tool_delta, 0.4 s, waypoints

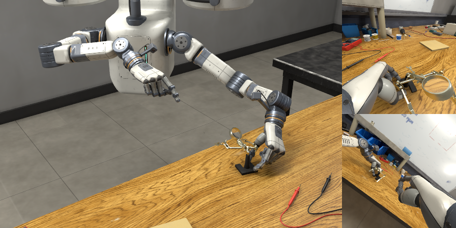R -37 587 1211, 27 92 -28, 60 -39 -70, 0, tips 33 78 94, 28 109 122, 5 41 64, -10 38 59, -22 37 55. L 241 741 1087, -60 78 -19, -30 1 95, 19, tips 16 -23 124, 15 -69 125, 6 -45 63, -10 -42 56, -22 -42 51. Camera 761, -1 46 89, 100 2 0

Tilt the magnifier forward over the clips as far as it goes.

R484475483501498505500t500501500i500500500m500500500r500500500l501500500 L468479482499499499485t502473491i504525491m500500500r500501501l500500500
